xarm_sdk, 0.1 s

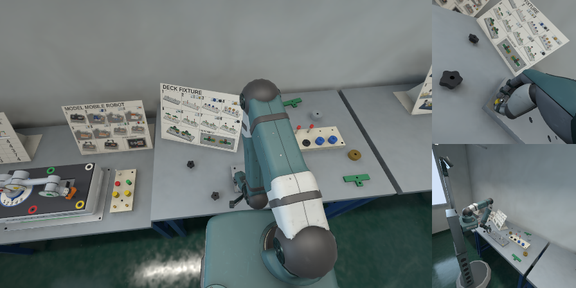R 346 83 48, 5 1 -100, 97 22 5, 10, tips 16 33 124, 24 58 125, 7 59 125. Base. Head 2 58. Camera 9 176 947, 53 2 -85, 3 -100 0
arm.set_servo_cartesian([346.3, 82.7, 47.6, 177.0, -0.1, 103.0])
arm.set_gripper_position(93)
arm.move_thumb(15.6, 33.1, 123.9)
arm.move_index(23.6, 58.1, 125.2)
arm.move_middle(6.8, 59.0, 124.9)
base.move(0.0, 0.0, 0.0)
head.move(1.8, 58.1)

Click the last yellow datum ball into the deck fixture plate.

arm.set_servo_cartesian([346.3, 82.8, 39.6, 177.0, -0.1, 103.0])
arm.set_gripper_position(0)
arm.move_thumb(16.2, 40.2, 121.9)
arm.move_index(22.8, 54.2, 124.0)
arm.move_middle(6.7, 55.8, 124.0)
head.move(1.8, 57.9)
